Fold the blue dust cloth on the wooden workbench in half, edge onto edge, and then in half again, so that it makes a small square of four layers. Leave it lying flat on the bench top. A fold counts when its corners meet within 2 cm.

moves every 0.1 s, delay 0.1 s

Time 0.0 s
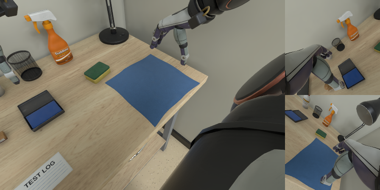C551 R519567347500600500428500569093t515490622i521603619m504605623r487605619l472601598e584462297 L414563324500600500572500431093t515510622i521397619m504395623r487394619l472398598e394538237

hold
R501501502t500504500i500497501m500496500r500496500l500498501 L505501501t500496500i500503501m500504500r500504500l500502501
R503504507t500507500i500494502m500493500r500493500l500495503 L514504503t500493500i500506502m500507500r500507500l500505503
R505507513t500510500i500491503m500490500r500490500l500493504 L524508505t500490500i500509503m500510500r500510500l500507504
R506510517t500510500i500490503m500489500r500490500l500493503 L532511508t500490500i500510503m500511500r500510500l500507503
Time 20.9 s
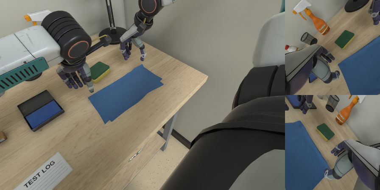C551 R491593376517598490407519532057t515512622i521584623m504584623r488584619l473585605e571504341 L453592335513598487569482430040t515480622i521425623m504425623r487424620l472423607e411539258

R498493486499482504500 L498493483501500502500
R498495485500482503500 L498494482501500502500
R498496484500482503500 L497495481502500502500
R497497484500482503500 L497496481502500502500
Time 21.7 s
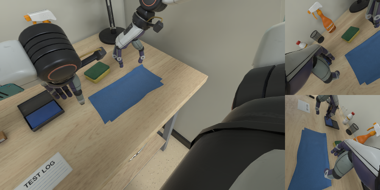C551 R489590363510600497403509478057t515512622i521584623m504584623r488584619l473585605e575512341 L451588319507600494570491429040t515480622i521425623m504425623r487424620l472423607e402539249

R497503485500482503500 L498499481501500502500
R498504485500482503500 L498500481502500502500e492497490
R498504485500483504500 L499501481502500502500
R497505485500483504500 L498500481502500502500
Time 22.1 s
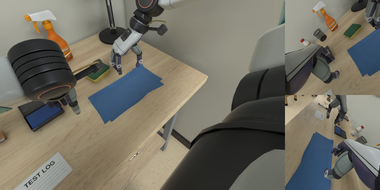C551 R488592356505600500413505452057t515512622i521584623m504584623r488584619l473585605e573514342 L450588311504600497570495429040t515480622i521425623m504425623r487424620l472423607e399538244

R497505486499483503500 L499501481502500502500
R497504489499485502500 L499501485501500502500
R499503493500489502500 L499500490
R500502496500494502500 L500500495500500501500
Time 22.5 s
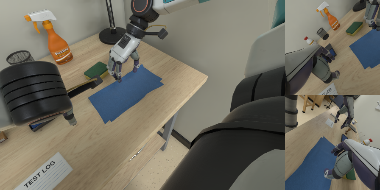C551 R486594351501600500426501432057t515512622i521584623m504584623r488584619l473585605e570514344 L449588304501600500570499429040t515480622i521425623m504425623r487424620l472423607e397539241

hold
hold
hold
R510500501500499500500t500502500i500496500m500497500r500496500l500497501
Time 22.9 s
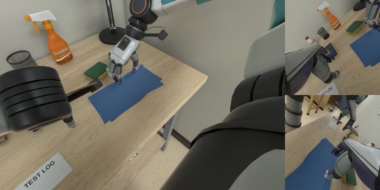C551 R486595350499600500429499430057t515512622i521584623m504584623r488584619l473585605e570514344 L449589303500600500570500429040t515480622i521425623m504425623r487424620l472423607e397539241

R520500502t500505500i500492500m500493500r500493500l500494502
R529502502499499500500t500509500i500490500m500490500r500490500l500491502
R533503503499498500500t500510500i500495500m500489500r500490500l500490502e524510488
R534506503499498501500i500495500m500495500r500495500l500495501e525512486
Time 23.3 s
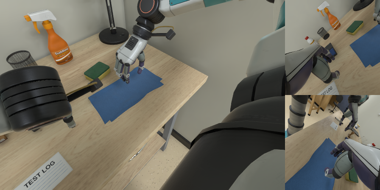C551 R496596351499600499430499429042t515518622i521575623m504576623r488576619l472578607e579518340 L449589303500600500570500429040t515480622i521425623m504425623r487424620l472423607e396539241

R534509503499498501500t500505500i500496500m500496500r500496500l500497500e525519485
R533514503499498500500t500496500i500498500m500499500
R529518503499498500500t500503499i500494500m500496500r500499500l500499500
R521521502499498500500t500502500i500499500m500499500
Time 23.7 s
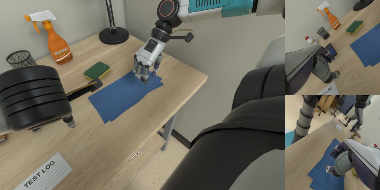C551 R510600353498600497432497427034t515522622i521571623m504571623r488570619l472573608e589527333 L449588303500600500570500429040t515480622i521425623m504425623r487424620l472423607e396539241

R513521501499498500500t500503500i500499500m500499500
R506517500500498500500i500502500m500501500
R502512500500498500500i500501500
R501506500
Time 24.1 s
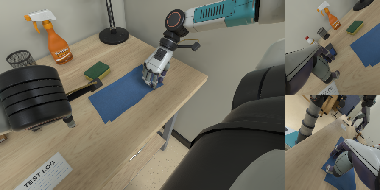C551 R515609353497600496434495425030t515525622i521570623m504569623r488571619l472573608e587526335 L449588303500600500570500429040t515480622i521425623m504425623r487424620l472423607e397539241

hold
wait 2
R500501500t499500501
hold
R500501499
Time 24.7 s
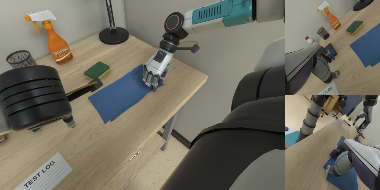C551 R515610354497600496435496424029t516526622i521570623m504570623r488571619l472573608e587525335 L449588303500600500570500429040t515480622i521425623m504425623r487424620l472423607e397539241

R500502499
hold
Rt499499500
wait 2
Rt499503500i500496500m500496500r500497500l500496500
Rt499504500i500495500m500495500r500496500l500495500
R500501500i500494500m500495500r500496500l500495500
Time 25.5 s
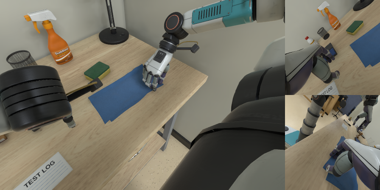C551 R515610353497600497435496424026t515526622i521568623m504568623r488569619l472570608e587525335 L449588303500600500570500429040t515480622i521425623m504425623r487424620l472423607e397539241

Rt500504500i500494499m500495500r500496500l500495500
Rt500503500i500494499m500495500r500496500l500495500
Rt500503500m500495500r500496500l500495500
R501502499t500503500m500495500r500496500l500495500
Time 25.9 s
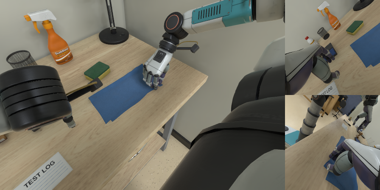C551 R515610354497600497435496424015t515530622i521560622m504561623r488564619l472564608e586525335 L449588303500600500570500429040t515480622i521425623m504425623r487424620l472423607e397539241

Rt500504500m500495500r500496500l500495500
Rm500495500r500496500l500495500
Rt500504501m500495500r500496500l500494499
Rt500504501m500495500r500495500l500495499
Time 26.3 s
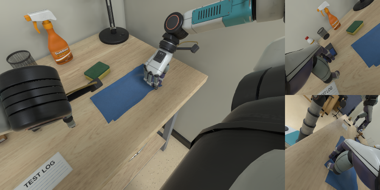C551 R515610354497600497435496424008t515534622i521559622m504555623r488559619l472557608e586525335 L449588303500600500570500429040t515480622i521425623m504425623r487424620l472423607e397539241

Rt500504500m500495500r500495500l501495499
Rt500506500m500494500r500495500l501500500
Rt500505500i500504501r500495500l500498500
Rt500505500r500495500l500497499
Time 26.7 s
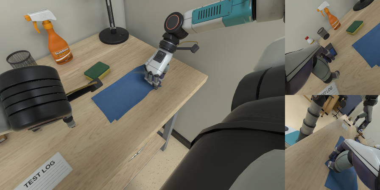C551 R515610354497600497435496424001t515539622i521560622m504550624r488552619l473553607e587525335 L449588303500600500570500429040t515480622i521425623m504425623r487424620l472423607e397539241

Rt500503499r500497500l500498500
R501502499t501508497i500497500m500496498r500499500
Rt501514494i500493498m501494497
Rt501517493i499492498m501493497
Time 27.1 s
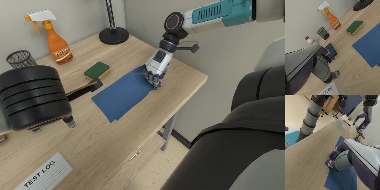C551 R515610353497600496435495424000t516541622i521561622m503549624r488549619l472551606e587525335 L449588303500600500570500429040t515480622i521425623m504425623r487424620l472423607e397539241

hold
Rt500513494
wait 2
R500496501t500512495m501494497
R499491502t500511495i500497499
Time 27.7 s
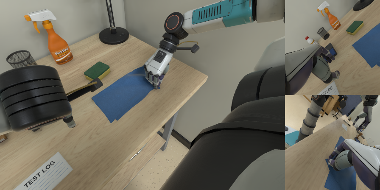C551 R515610353497600496435495424000t517544621i520558622m504549624r488549619l472551606e587526335 L449588303500600500570500429040t515480622i521425623m504425623r487424620l472423607e397539241

R496485504
R495481506
R493481509t499510496
R492482510i500497500m501494497
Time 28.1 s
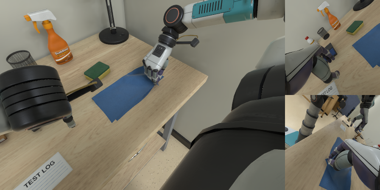C551 R513603356497600496435495424000t517545621i521558622m504549624r488549619l472551606e586524335 L449588303500600500570500429040t515480622i521425623m504425623r487424620l472423607e397539241

R491484510
R492486510
R494489507i500496499r500499500l500499500
R496493505
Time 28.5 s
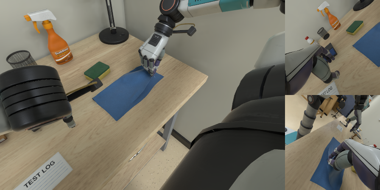C551 R510596360497600496435495424000t518545621i521558622m504550624r488549619l472551606e582520338 L449588303500600500570500429040t515480622i521425623m504425623r487424620l472423607e397539241

R498497502500501501500
hold
R500500500500500500500
hold
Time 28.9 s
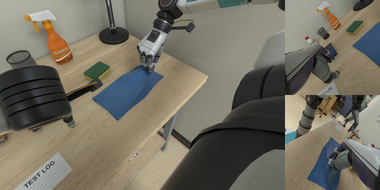C551 R509595361497600496434495425000t518545621i521558622m504550624r488548619l472550606e582519338 L449588303500600500570500429040t515480622i521425623m504425623r487424620l472423607e396539241

hold
hold
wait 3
R503503499500499500500
R505507498500497500500
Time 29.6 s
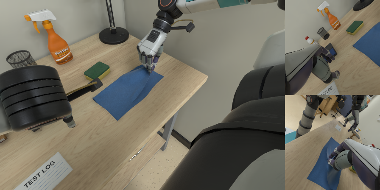C551 R509595361497600496435495424000t518545621i521558622m504550624r488548619l472550606e582519338 L449588303500600500570500429040t515480622i521425623m504425623r487424620l472423607e397539241

R507512498500496500500
R508515498500496500500
R508517498500496500500
R508516498500496500500
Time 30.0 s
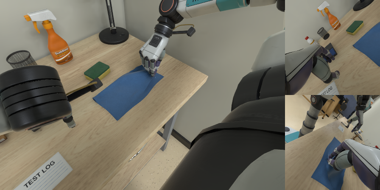C551 R512601360497600496439495421000t518545621i521558622m504550624r488548619l472550606e580520339 L449588303500600500570500429040t515480622i521425623m504425623r487424620l472423607e397539241

R507515498500495500500
R506512498500495500500
R504508498500497500500
R502505498500498500500
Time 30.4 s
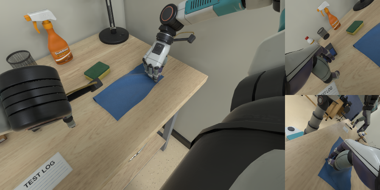C551 R515607360497600495445495417000t518545621i521558622m504550624r488548619l472550606e578520340 L449588303500600500570500429040t515480622i521425623m504425623r487424620l472423607e397539241

R501503499500498500500
hold
hold
hold
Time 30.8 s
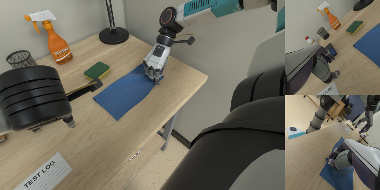C551 R515609359497600495446495416000t518545621i521558622m504550624r488548619l472550606e578520341 L449588303500600500570500429040t515480622i521425623m504425623r487424620l472423607e397539241

hold
R499500501
R498501502m500494497
R499500502t498503498i500501500m500501498r499506501l499505501
R501500502t498489500i500508501m500512500r499515501l498513502
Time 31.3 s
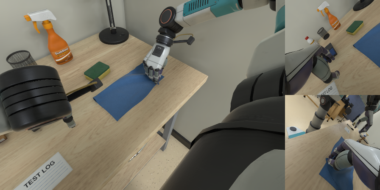C551 R515609360497600495446495416000t518545621i521558622m504550624r488548619l472550606e576520341 L449588303500600500570500429040t515480622i521425623m504425623r487424620l472423607e397539241

R502499502t497479501i500512501m500520499r499522500l500519502
R502499502t497478501i500511500m500519499r501517499l501517500
R502499502t499487501i500506500m500510499
R502500502t500495500m500504500r501504499l501506499
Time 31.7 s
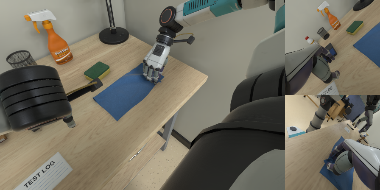C551 R515609361497600495446495416030t515525622i521571623m504570623r487570620l472570608e576520341 L449588303500600500570500429040t515480622i521425623m504425623r487424620l472423607e397539241

R502500502
R502500502m500501500r500501500
R502499502
R502499502
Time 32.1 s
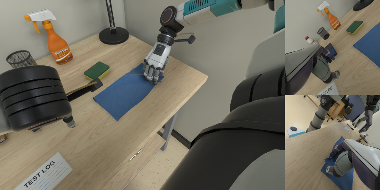C551 R516609362497600495446495416034t515523622i521572623m504572623r488573619l472574608e576520341 L449588303500600500570500429040t515480622i521425623m504425623r487424620l472423607e397539241

R502500502
R502500502
hold
hold
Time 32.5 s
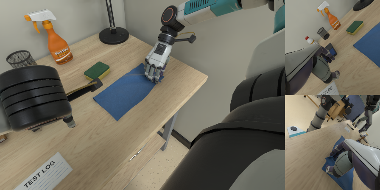C551 R517609363497600495446495416034t515523622i521572623m504572623r488573619l472574608e576520341 L449588303500600500570500429040t515480622i521425623m504425623r487424620l472423607e397539241

hold
R499491500t500496500i500504500m500504500r500503500l500504499
R497482500t500493500i500507500m500507500r500507500l500507499
R490476496500501500500t500490500i500510500m500510500r500510500l500508498
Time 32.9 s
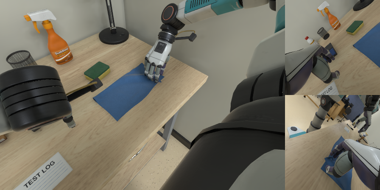C551 R516605363497600495446495416041t515520622i521576623m504576623r488576619l472578607e578519340 L449588303500600500570500429040t515480622i521425623m504425623r487424620l472423607e397539241

R483474493501502500500t500491500i500508500m500508500r500509500l500507498
R476477490501503499500i500505500r500505500
R471483488501504499500t500498500
R467489487501504499500
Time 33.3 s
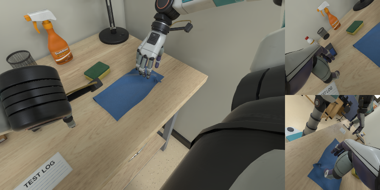C551 R506596359498600497443497418057t515511622i521583623m504584623r488584619l472585606e577516340 L449588303500600500570500429040t515480622i521425623m504425623r487424620l472423607e397539241

R466493487501504499500
R468497487501504499500
R472500488501503500500
R479501491501503500500
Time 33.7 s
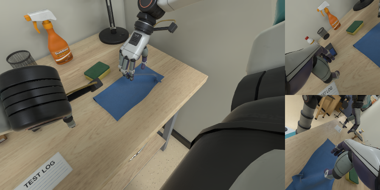C551 R492594354500600499438499421057t515511622i521584623m504584623r488584619l472585606e568511344 L449588303500600500570500429040t515480622i521425623m504425623r487424620l472423607e397539241

R486501494501503500500
hold
R499500499
hold
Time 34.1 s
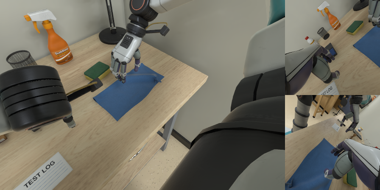C551 R489595353500600500436500423057t515511622i521584623m504584623r488584619l472585606e566510344 L449588303500600500570500429040t515480622i521425623m504425623r487424620l472423607e397539241

hold
R506499501500501501500t500501500i500498500m500498500r500498500l500499500
R513499502500502501500t500505500i500494500m500495500r500495500l500495501
R520500503500503500500t500508500i500491500m500491500r500491500l500492502
R523501504499503500500t500510500i500490500m500490500r500490500
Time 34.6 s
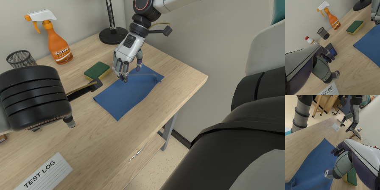C551 R492594353499600500435499424051t515514622i521580623m504580623r488581619l472582606e572512342 L449588303500600500570500429040t515480622i521425623m504425623r487424620l472423607e397539241

R524501504499503501500t500508500i500490500m500489500r500489500l500493501
R524502505500503501500t500506500i500495500m500495500r500495500
R524504504500504500500t500504500i500496500m500496500r500496500l500496500
R523506504499504500500l500496500
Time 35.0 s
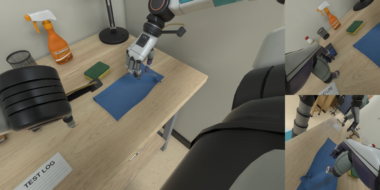C551 R503595355498600499431498428031t515524622i521569623m504569623r488570619l472574608e583520337 L449588303500600500570500429040t515480622i521425623m504425623r487424620l472423607e396539241

R522508503499503500500t500500499i500499500
R520511503499503500500t500505498i500497499m500498499
R516516503500503500500t500502500i499500500m500501500
R512519502500503500500i500501500m500501500
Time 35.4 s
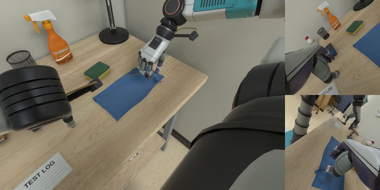C551 R512600357497600498427496432024t515527621i521566623m504567623r488568619l472570608e590528332 L449588303500600500570500429040t515480622i521425623m504425623r487424620l472423607e396539241

R507519501499504501500
R503517501499504501500
R501512500500503500500
R500508500500502500500
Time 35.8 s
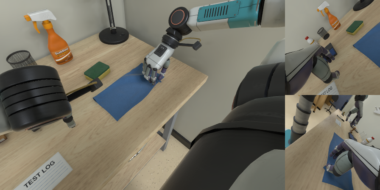C551 R515608357496600497423495436026t515527622i521568623m504568623r488568619l472570608e590529332 L449588303500600500570500429040t515480622i521425623m504425623r487424620l472423607e396539241

R500504500
hold
hold
hold
R500500499
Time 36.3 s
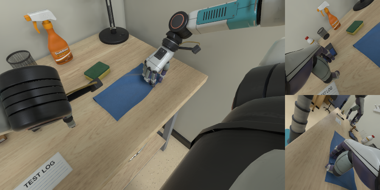C551 R515610357496600497423495437026t515527622i521568623m504568623r488568619l472570608e590528333 L449588303500600500570500429040t515480622i521425623m504425623r487424620l472423607e397539241

R500501499
R500502500
hold
Rt500500501
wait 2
R501502499
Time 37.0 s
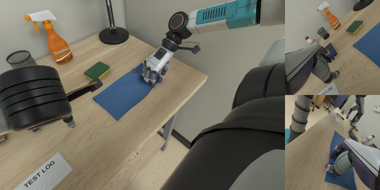C551 R515610358496600497423495437025t516528622i521568623m504568623r488568619l472570608e589528333 L449588303500600500570500429040t515480622i521425623m504425623r487424620l472423607e397539241

Rt499499500
hold
Rt499497500i500502500m500502500r500502500l500502500
R502501500499498501500t499495500i500503500m500503500r500503500l501502500
R504501501499497501500i500502500m500502500r500502500l500502500
R504501502500498500500t499492501i500504500m500503500r500504500l500504500
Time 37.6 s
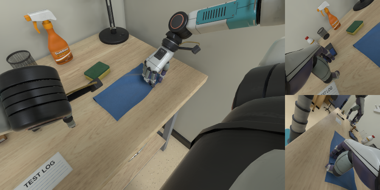C551 R515610358495600496424494435029t515527621i521570623m504570623r488570619l473572608e589527333 L449588303500600500570500429040t515480622i521425623m504425623r487424620l472423607e397539241

R503501502500498500500i500502500m500502500r500502500l500502500
R503501502500497500500t500489501i500504500m500504500r500505500l500504500
R503501502t500492501i500501500m500502500r500501500l500501500
R503502502499498500500t501488501i500504500m500504500r500504500l500504499
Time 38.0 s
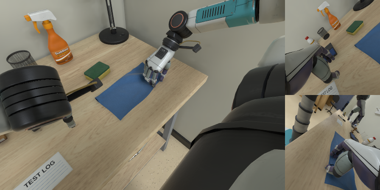C551 R516610359496600497426495433037t514522622i521574623m504574623r488575619l472576607e588526334 L449588303500600500570500429040t515480622i521425623m504425623r487424620l472423607e397539241

R503502503499497500500t501491501i500502500m500502500r500501500l500502500
R503502503500497500500t501488500i500505500m500504500r500505500l500505499
R502502503500497500500t501488500m500504500
R503502503500497500500t500486500i500506500m500506500r500506500l500505499
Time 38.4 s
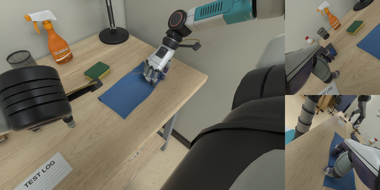C551 R517610360496600496429495430047t515516621i521578623m504578623r488578619l472580607e585523336 L449588303500600500570500429040t515480622i521425623m504425623r487424620l472423607e397539241

R503502503500497500500t500488500r500505500l500504499
R503501503499497500500t500488500i500505500m500505500r500505500l500505499
R503502503499497500500
Rt500495500
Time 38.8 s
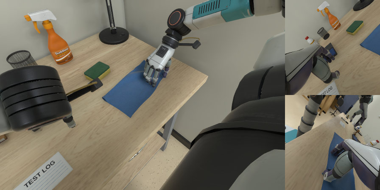C551 R517610361497600496432495427065t515504621i521584623m504584623r488585620l472586605e583521338 L449588303500600500570500429040t515480622i521425623m504425623r487424620l472423607e397539241

Rt500498501
Rt500500501
Rt500501500
Rt500503500
Rt500504499
R501502499499499501500t499505499
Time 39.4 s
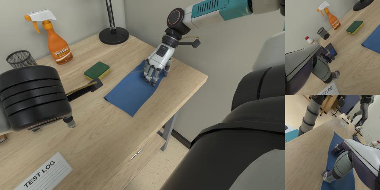C551 R518610362497600497433495426064t516506621i521585623m504585623r488585619l472587605e583521338 L449588303500600500570500429040t515480622i521425623m504425623r487424620l472423607e397539241

hold
hold
hold
R500501499500500500500
R500502499501500499500
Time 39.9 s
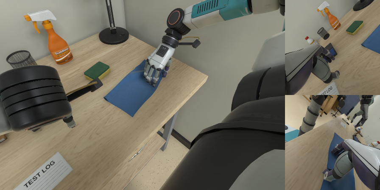C551 R517610361497600497434495425061t515509621i521585623m504585623r488585619l472587605e582521338 L449588303500600500570500429040t515480622i521425623m504425623r487424620l472423607e397539241

R500503499502500498500
hold
R501501499t500499501i500497500m500499500r500498500l500498501
Rt500504501i500495500m500498499r500494500l500495501
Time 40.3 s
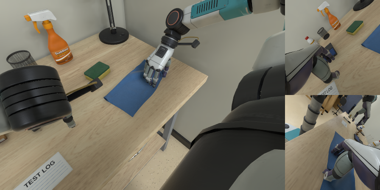C551 R518610361499600499433498425060t515509621i521584623m504585623r488585620l472586605e583521338 L449588303500600500570500429040t515480622i521425623m504425623r487424620l472423607e397539241

Rt500509501i500492500m500496500r500494500l500494502
Rt500509500i500493500m500495500r500494500l500495501
Rt500506500m500496500r500495500l500495501
Rm500496500r500495500l501495501
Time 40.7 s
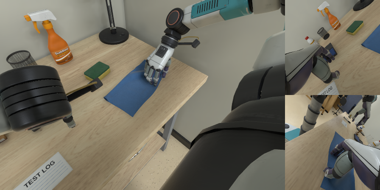C551 R518610362499600499433498425047t515516621i521576623m504580623r488577620l472579607e583521338 L449588303500600500570500429040t515480622i521425623m504425623r487424620l472423607e397539241

Rt500501500i500499500r500495500l501495501
Ri500499500m500497500r500496500l500496501
Rl500498500
R501502500499502500500t500499500i500502500m500501500r500503500l500503500
